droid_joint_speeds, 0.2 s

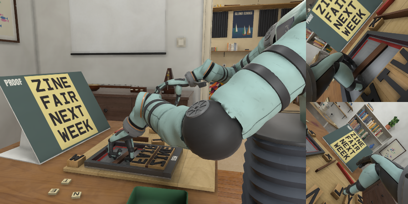R joints 34 59 -44 135 29 -85 94, 476 -178 158, 42 5 -91, 90 11 42, 72, tips 13 -3 104, 18 82 105, 4 82 105. L joints 48 36 -53 94 45 -80 81, 544 114 17, 0 0 -100, -100 9 0, 16, tips 14 -19 90, 14 -59 91, 5 -37 63. Torso joints 237. Base. Camera 261 720 313, 28 -94 -17, -96 -29 0

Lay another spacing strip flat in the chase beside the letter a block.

[0.00, 0.00, 0.00, 0.00, 0.00, 0.00, 0.00, 0.11, 0.000, 0.000, 0.000, 0.000, 0.000, 0.000, 0.000, 0.000, 0.000, 0.00, 0.00, 0.00, 0.00, 0.00, 0.00, 0.00, 0.85, 0.005, -0.024, 0.002, 0.004, 0.029, 0.000, 0.000, 0.000, 0.000, 0.000, 0.000, 0.000, 0.00]
